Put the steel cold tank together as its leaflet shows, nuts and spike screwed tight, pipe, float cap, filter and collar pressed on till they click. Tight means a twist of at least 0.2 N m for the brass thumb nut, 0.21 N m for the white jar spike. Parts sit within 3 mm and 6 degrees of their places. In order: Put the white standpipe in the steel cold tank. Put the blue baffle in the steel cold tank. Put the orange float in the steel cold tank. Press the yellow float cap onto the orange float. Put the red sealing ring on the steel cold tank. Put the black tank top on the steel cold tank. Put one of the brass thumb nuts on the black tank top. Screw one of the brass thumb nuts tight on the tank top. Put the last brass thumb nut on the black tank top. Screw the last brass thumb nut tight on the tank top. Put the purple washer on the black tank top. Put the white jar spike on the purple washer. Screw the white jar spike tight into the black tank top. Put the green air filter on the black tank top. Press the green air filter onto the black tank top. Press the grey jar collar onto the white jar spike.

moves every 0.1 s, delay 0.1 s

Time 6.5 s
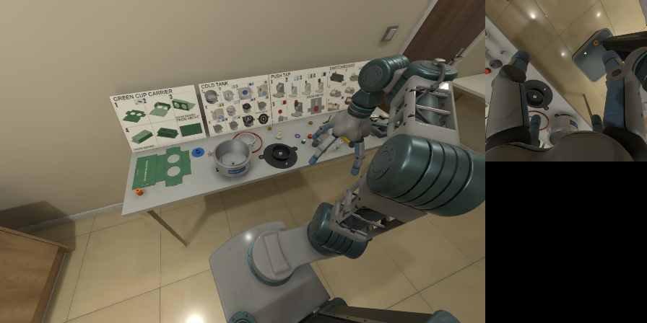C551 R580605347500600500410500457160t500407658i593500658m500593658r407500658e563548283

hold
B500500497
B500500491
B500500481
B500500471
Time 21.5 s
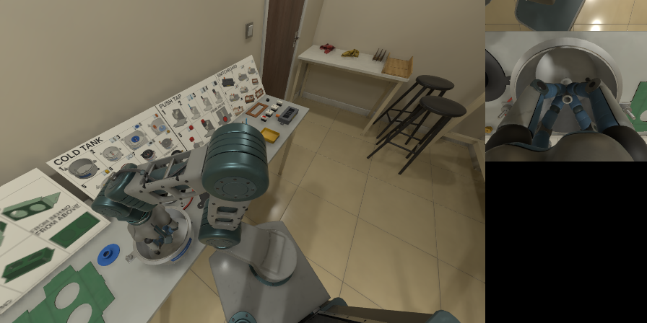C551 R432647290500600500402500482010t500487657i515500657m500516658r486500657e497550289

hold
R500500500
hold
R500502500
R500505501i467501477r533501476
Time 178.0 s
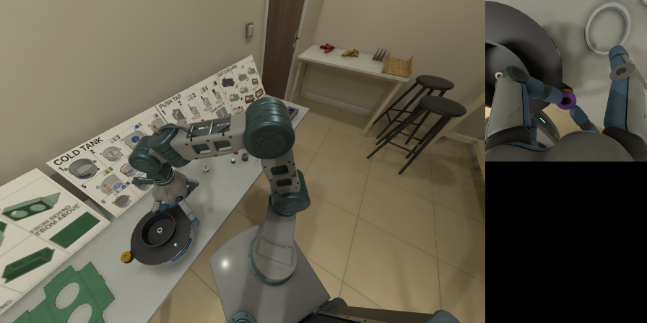C551 R443639315500600500573500569023t500480628i603500653m500522628r397500653e512553314

hold
R500501500
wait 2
Rt500501499m500498499
Rt500499500m500499500
Rt500498500m500502500
Rt500495500m500505500
Rt500493500i506500497m500507500r494500497
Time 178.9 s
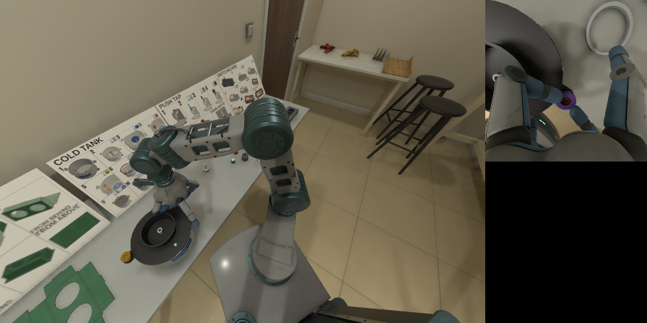C551 R443640315500600500573500569023t500479627i603500653m500521627r397500653e511553314

Ri512500492r487500492
Ri516500489m500503500r484500489
Ri513500490r486500490
R500495500i509500494r490500493
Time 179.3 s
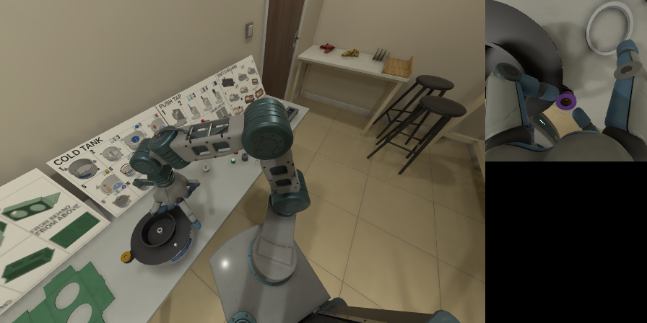C551 R443640315500600500573500569037t500472627i615500645m500528627r385500645e511553314

R500486500t500501500i505500496m500499500r494500495
R500476500i504500497
R500470500i503500497r498500498
R500472500
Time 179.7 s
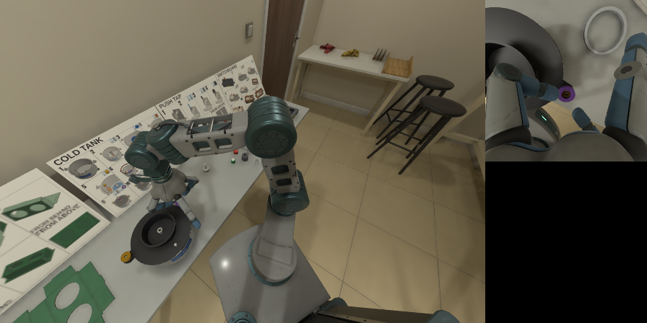C551 R443633315500600500573500569035t500473627i622500640m500527627r377500639e513552314

R500478499
R500486499
hold
R500498500
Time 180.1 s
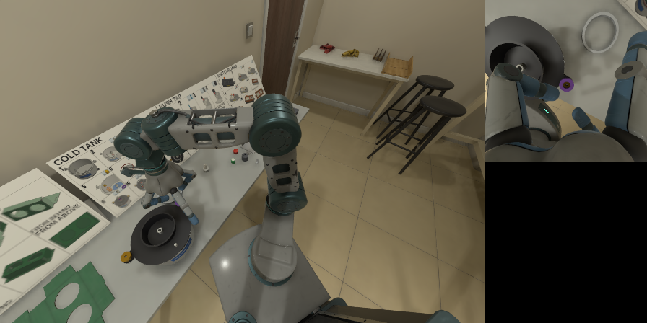C551 R443625314500600500573500569035t500473627i624500638m500527627r376500638e515551314

hold
R500500500
Rt500499501m500501501
Rt500493510i496500503m500507510r504500503
Rt500476525i487500510m500527526r513500510
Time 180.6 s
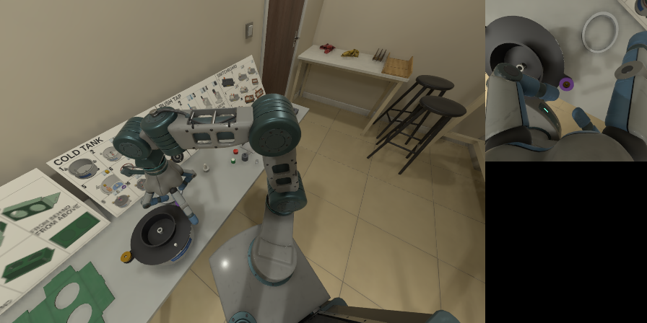C551 R443625314500600500573500569036t500472628i624500638m500527628r376500638e515551314

Rt500455529i476500516m500551530r523500516
Rt500444519i474500516m500558520r526500516
hold
Ri489500505
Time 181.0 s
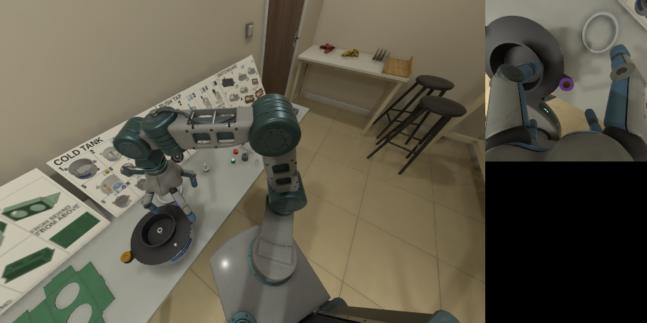C551 R443625314500600500573500569140t500420659i601500654m500579659r399500654e515551314

Rt500493499m500508499
Rt500497499
Rt500504499i494500500m500494499r507500500
Rt500511500i488500500m500488500r513500500
Rt500512500i488500500
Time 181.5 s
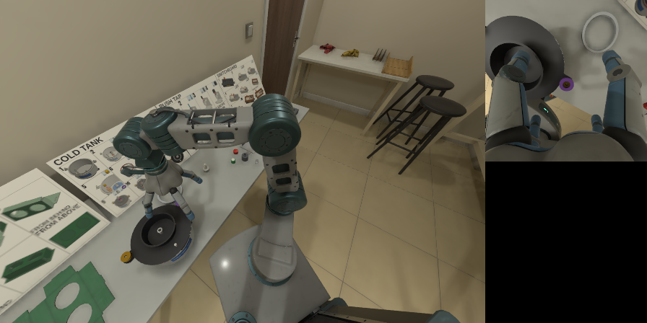C551 R443625314500600500573500569160t500408658i592500657m500592658r407500658e515551314

Rt500512500i488500500m500489500r511500500
Rt500511500i488500500m500489500r511500500
Rt500511500i488500500m500489500r511500500
Rt500511500i489500500m500490500r511500500
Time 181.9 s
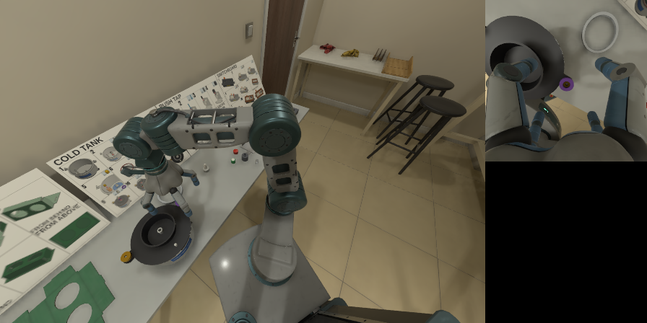C551 R443625314500600500573500569134t500424658i577500658m500577658r422500658e515551314

Rt500511500i489500500m500490500r511500500
Rt500511500i488500500m500490500r511500500
Rt500511500i488500500m500490500r511500500
Rt500511500i488500500m500489500r511500500
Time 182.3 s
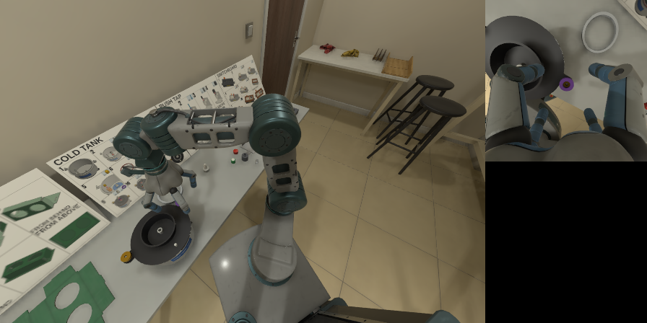C551 R443625314500600500573500569109t500438658i564500658m500566658r435500658e515551314

Rt500512500i488500500m500489500r511500500
Rt500512500i488500500m500489500r511500500
Rt500512500i488500500m500488500r512500500
Rt500513500i488500500m500487500r512500500
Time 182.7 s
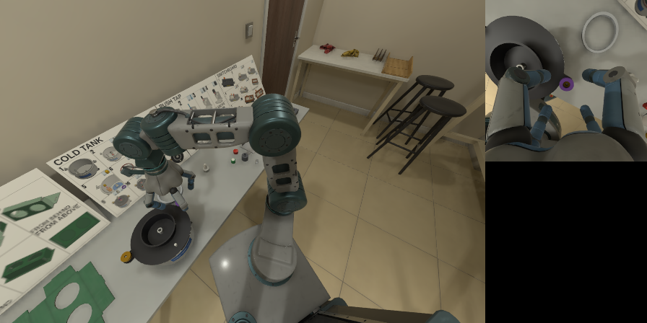C551 R443625314500600500573500569082t500452658i550500658m500553658r447500658e515551314

Rt500513500i487500500m500487500r513500500
Rt500506499i488500499m500486499r513500499
Rt500505499i494500499m500493499r506500499
Rt500502500i496500500m500494500r506500500
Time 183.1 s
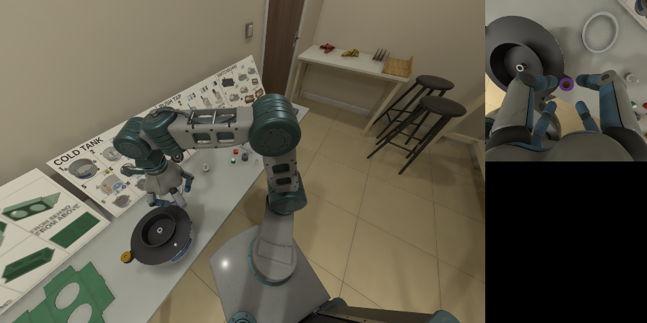C551 R443625314500600500573500569053t500466658i536500658m500539658r462500658e515551314

Rt500502499i497500499m500497499r503500499
Rt500507497i488500496m500488496r512500496
Rt500502499i497500499m500497499r503500499
Rt500506498i492500497m500491497r509500497
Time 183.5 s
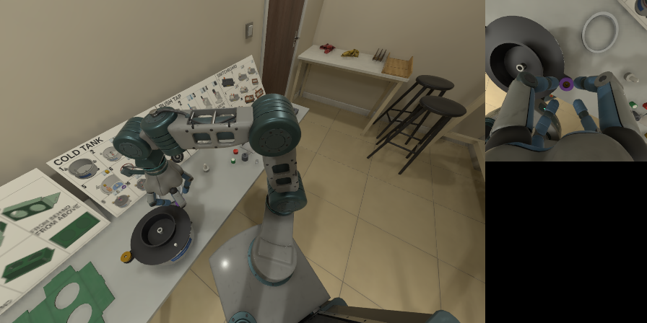C551 R443625314500600500573500569043t500470656i530500656m500532657r468500657e515551314

Rt500495502i505500502m500504502r496500502
Rt500500501i498500500m500497500r502500500
Rt500496502i506500502m500505502r495500502
Ri504500502
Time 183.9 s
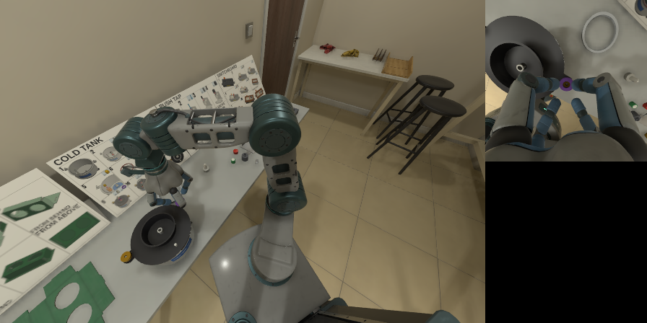C551 R443625314500600500573500569039t500470656i528500656m500528656r471500656e515551314

hold
hold
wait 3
R500501500
R500510500
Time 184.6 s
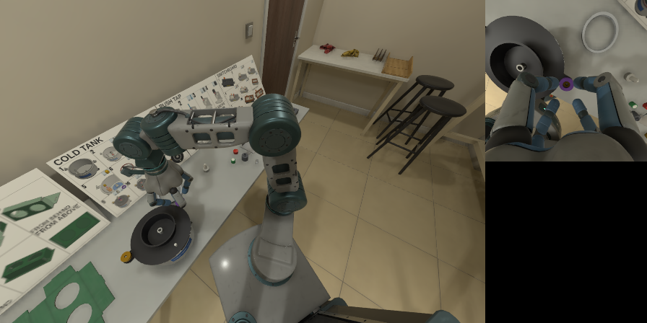C551 R443625314500600500573500569043t500469657i531500658m500531657r469500657e515551314

R500519501
R499522501
R499520501
R500513500
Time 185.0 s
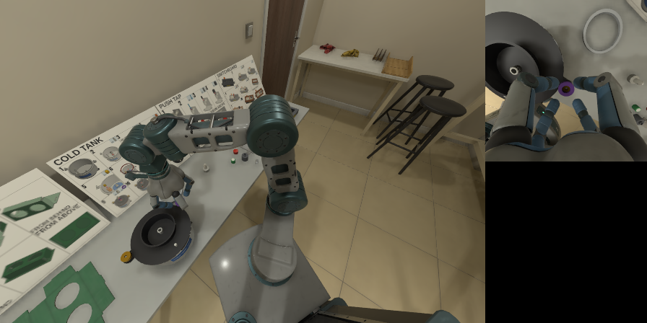C551 R442631315500600500573500569043t500469657i531500658m500531657r469500657e513552314

hold
hold
hold
Rt500505500i494500499m500496500r504500500
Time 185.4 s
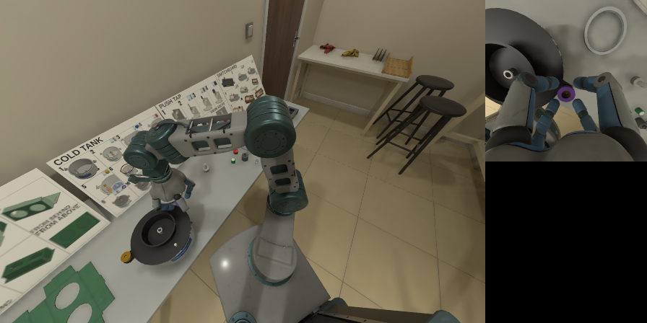C551 R442635315500600500573500569043t500469657i531500658m500531657r469500657e513552314

Ri494500499
Ri495500500
Rt500505500i496500500m500496500r504500500
Rt500505500i496500500m500496500
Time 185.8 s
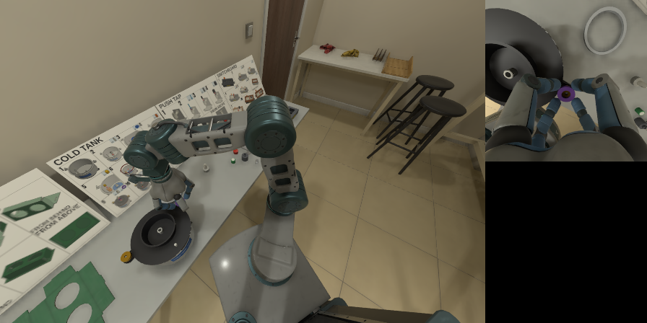C551 R442635315500600500573500569035t500474657i526500657m500528657r472500657e513552314

Ri496500500m500496500r504500500
Rt500499500i496500500m500501500r504500500
Rt500502499i497500499m500497499r502500499
Rt500506498i493500497m500492497r506500497
Rt500506498
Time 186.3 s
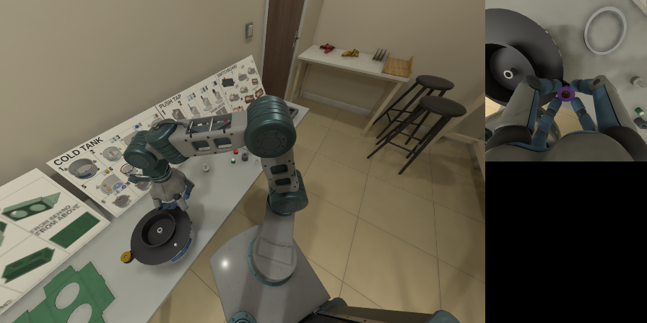C551 R442635315500600500573500569031t500476658i523500658m500526658r474500658e513552314

Rr507500497
Ri494500497
hold
Rr506500498
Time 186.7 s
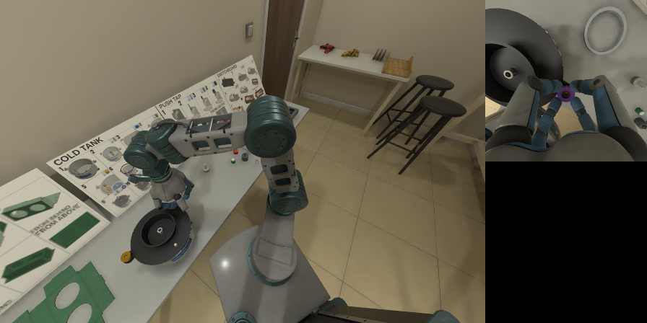C551 R442635315500600500573500569029t500477657i523500657m500525657r475500657e513552314

hold
hold
R499488499
R498475496
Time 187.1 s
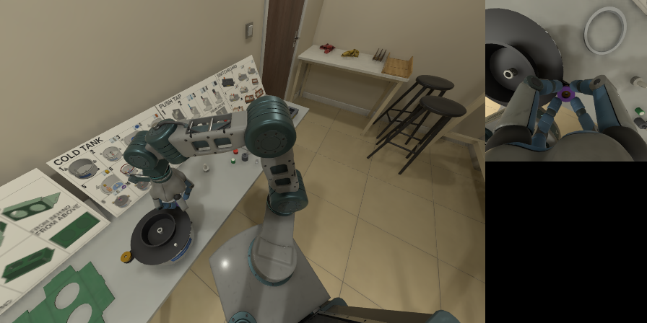C551 R442635315500600500573500569029t500477657i523500657m500525657r475500657e513552314

R493468484
R488470471
R483484460
R482500456
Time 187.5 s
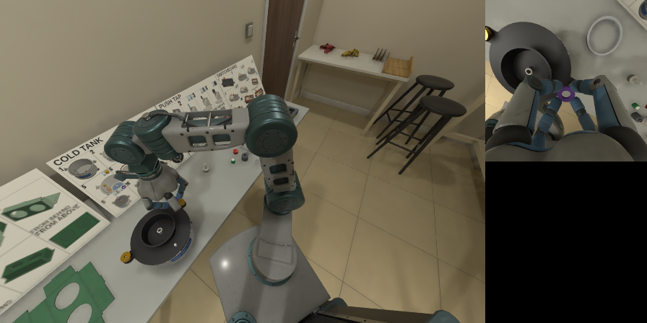C551 R440623308499600500573501569029t500477657i523500657m500525657r475500657e512551314

R483516459
R486524467
R493525480
R498520492
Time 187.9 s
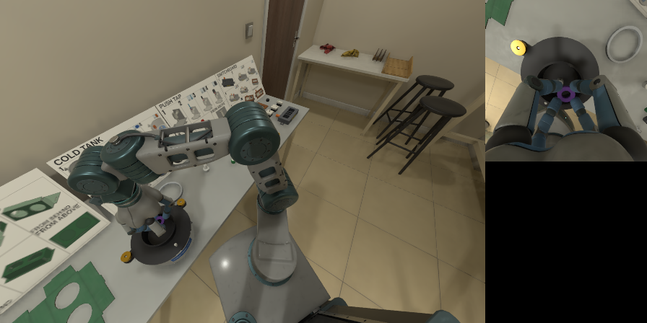C551 R433626294500600500573500569029t500477657i523500657m500525657r475500657e502553310

R500511498
hold
hold
hold
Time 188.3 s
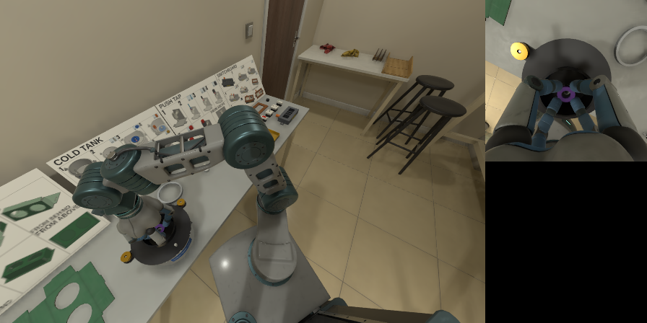C551 R432633290500600500573500569029t500477657i523500657m500525657r475500657e500554309

R500503501
R500506501
R500508501
R500508500
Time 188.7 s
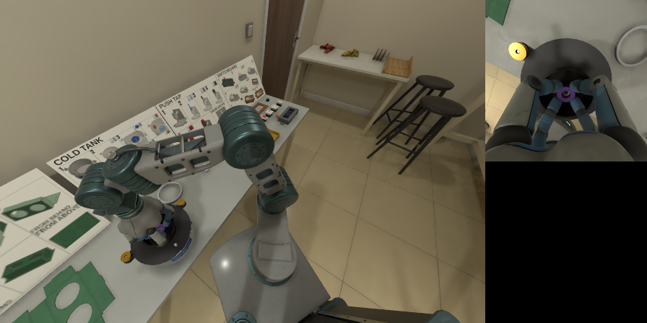C551 R432634290500600500573500569029t500477657i523500657m500525657r475500657e500554309

hold
Ri494500498r506500498
Ri497500499r502500499
Rm500498499
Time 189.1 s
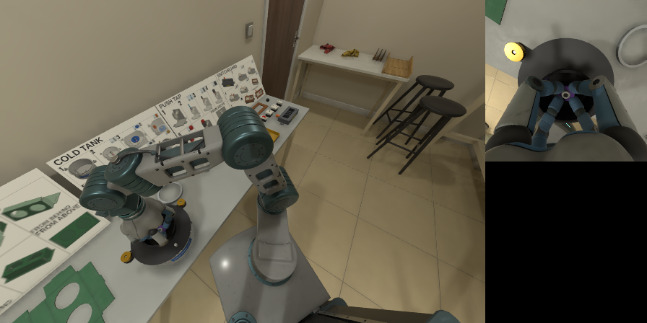C551 R432636290500600500573500569021t500481656i520500656m500521656r479500655e500554308

Ri498500499r499500500
Rt500499501i499500500m500499500
Rt500495501i503500500m500502500r496500501
Rt500492501i507500501m500506501r493500502
Rt500491501i508500501m500507501r492500502
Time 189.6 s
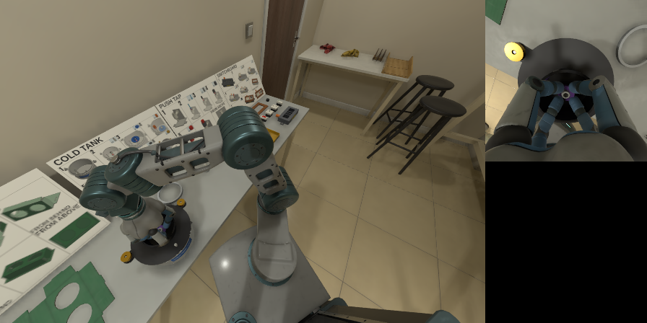C551 R432636290500600500573500569021t500481656i520500656m500521656r480500655e500554308

hold
Rm500504501
R500496501t500497501
R501485504t500499501
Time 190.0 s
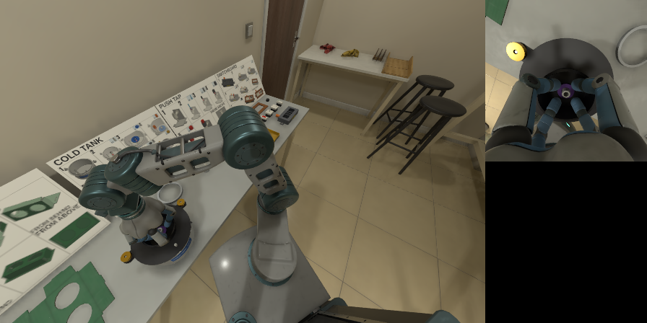C551 R432636290499600500573501569035t500473657i527500657m500527657r473500657e500554309

R503473514500498500500
R507467528500494500500
R510474542500487500500
R512488550500480499500
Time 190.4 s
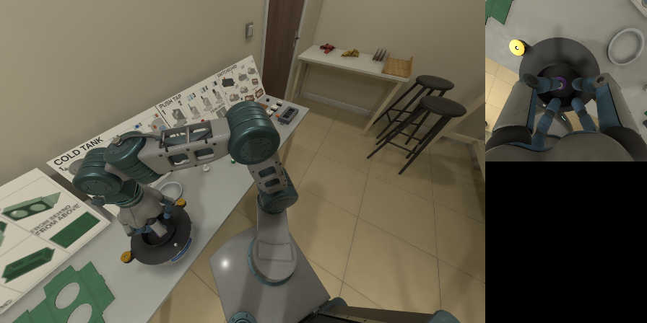C551 R434626296499600500570501571038t500472658i528500657m500528657r472500657e504552311

R514500554501476499500
R515506554501474500500
R515509554500473500500
R513512554500473500500
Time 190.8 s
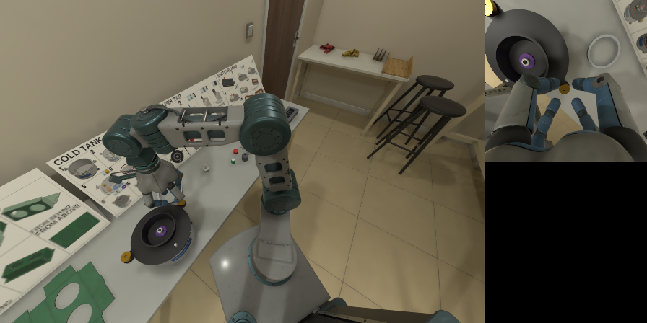C551 R439624317500600500544500590038t500472658i528500657m500529657r471500657e511551316

R511514555501473500500
R511514554501473500500e501507513
R512514554501473500500e499509514
R513515553501473500500
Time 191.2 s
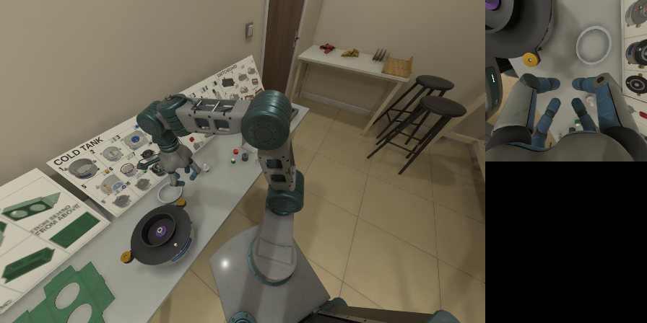C551 R444629340500600499506501600038t500472658i528500657m500529657r471500657e513553321

R512516552501473500500
R511518551501474500500
R511521548500478500500
R510526541500484500500
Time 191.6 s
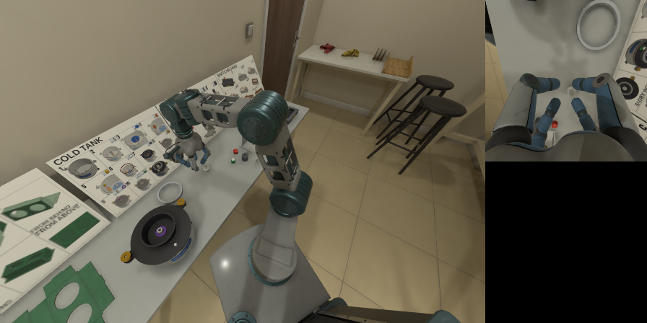C551 R449636362500600500468500595038t500472658i528500657m500529657r471500657e511556328

R507528530501491501500
R504525515
R501517505501499500500
hold
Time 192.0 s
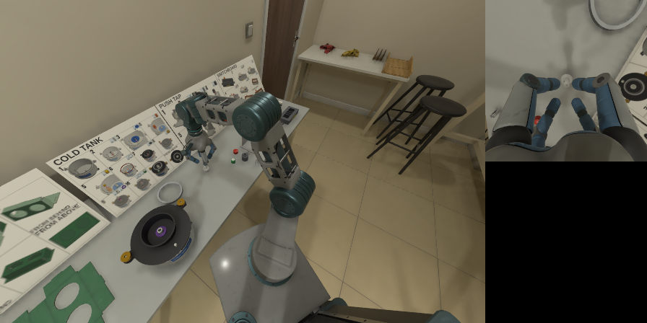C551 R452647375500600499454501589038t500472658i528500657m500529657r471500657e508560335

R499502500
hold
hold
R500510499t500495499i505500500m500505500r495500500
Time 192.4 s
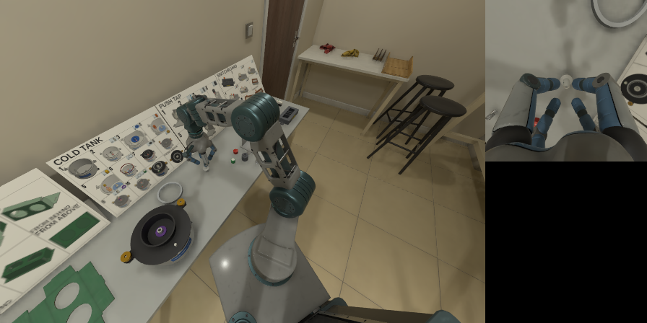C551 R452649376500600500453500588038t500472658i528500657m500529657r471500657e508561335

R501521500
R501530500t500495500
R501532501
R500527500e495511505
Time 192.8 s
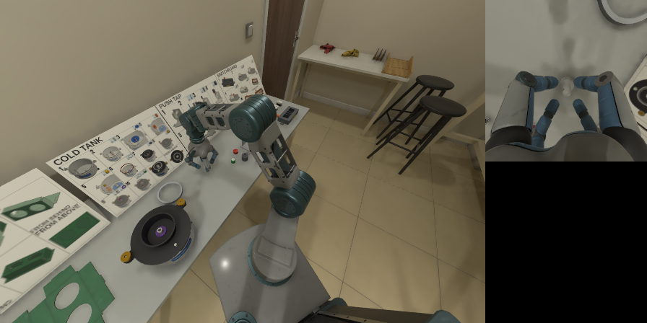C551 R452658375500600500453500588047t500467657i533500657m500533657r467500657e506563337

R500521500
R500511500
hold
hold
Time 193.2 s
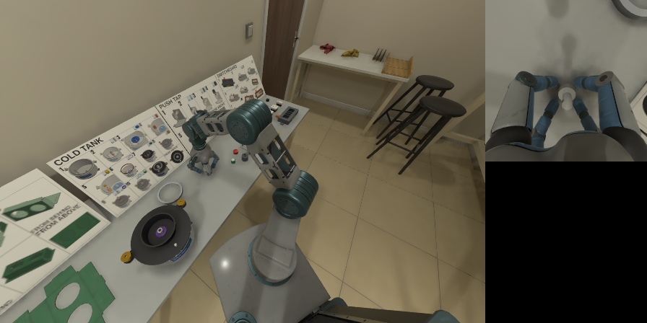C551 R452666376500600500453500588048t500466658i533500657m500533657r467500657e504567338

hold
R500500500
Rt500505500i496500500m500495500r504500500
hold
Rt500505500i496500500
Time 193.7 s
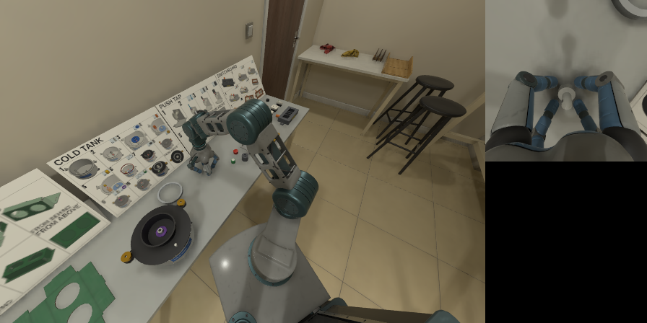C551 R452666376500600500453500588048t500466658i533500657m500533657r467500657e504567338

Rt500505500i496500500m500495500r504500500
Rt500505500i496500500m500495500r504500500
Rt500505500i496500500m500495500r504500500
Rt500505500i496500500m500495500r504500500
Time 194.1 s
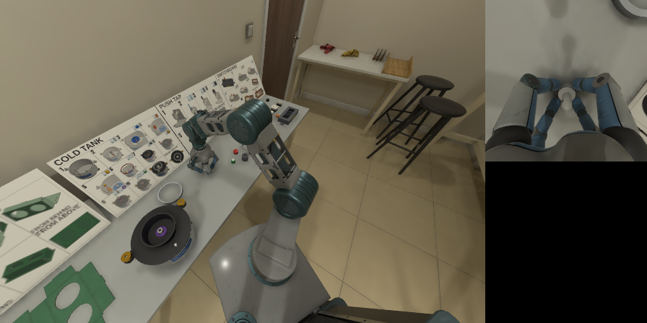C551 R452666376500600500453500588035t500473658i528500657m500528657r471500657e504567338

Rt500505500i496500500m500495500r504500500
Rt500500499i496500501m500500499r504500501
Rt500500499i501500500m500500499r504500500
Rr505500500
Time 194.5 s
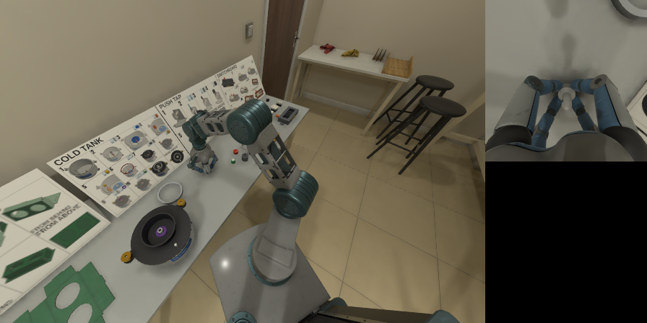C551 R452666376500600500453500588028t500477658i525500658m500524658r476500657e504567338

Rt500505499i495500498m500494498r503500498
Rt500508497i489500495m500489496r507500496
Rt500507498i489500496m500490497r505500497
R500493499i490500496m500490497r507500497
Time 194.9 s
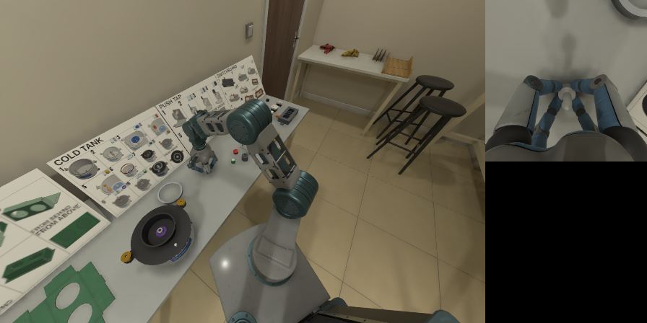C551 R452666376500600500453500588027t500478657i524500657m500524657r478500657e504567338

R499480497
R498467490500494500500
R496459480500484500500
R494461474500471500500
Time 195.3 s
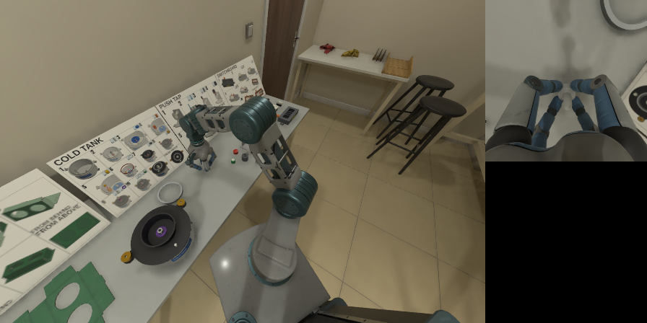C551 R452656373500600500448500585026t500478658i524500657m500523658r478500657e506564336

R493468473500461500500t500508497i489500496m501489495r509500496
R493477473500455499500t500509496i487500495m501487494r510500495
R493481473500452499500m501487494r511500495
R493483472499452499500m501487494e503497489
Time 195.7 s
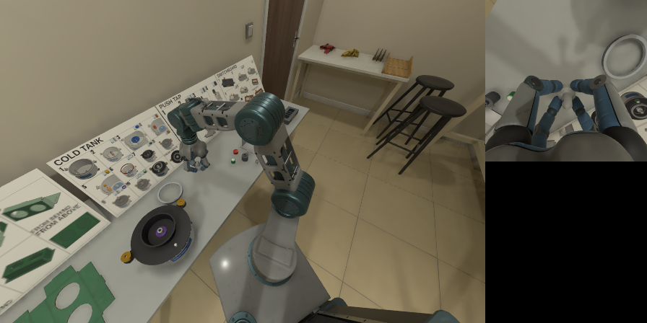C551 R449644361500600501410499544026t500478657i524500657m500523658r478500657e510558329

R493485472499452500500i487500494m501487494
R493487471500452500500m501487494
R493487470500452500500
R493488470500453499500
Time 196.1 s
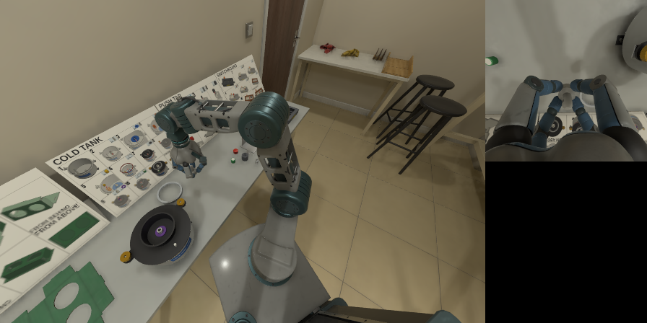C551 R446637349499600500403500476026t500478657i524500657m500523658r478500657e512555324

R493488471500453499500
R493489470500453500500
R493490470500452500500
R493490470500452500500
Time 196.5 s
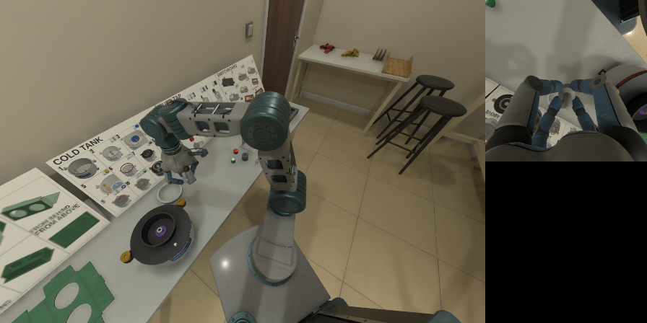C551 R444632338500600500434500425026t500478657i524500657m500523658r478500657e512553320

R492490470500453499500
R493490470499453499500
R493490470499453500500m501487494
R493491470500452500500m501487494
